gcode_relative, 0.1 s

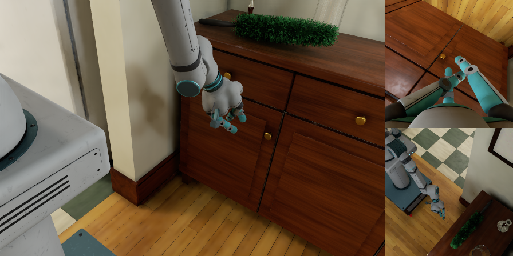R 659 -74 626, 49 -30 -82, 23 95 -22, 39, tips 0 35 159, 20 18 190, -23 13 190. Camera -44 -371 1130, 68 45 -58, 58 -81 5

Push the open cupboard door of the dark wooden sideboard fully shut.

M2
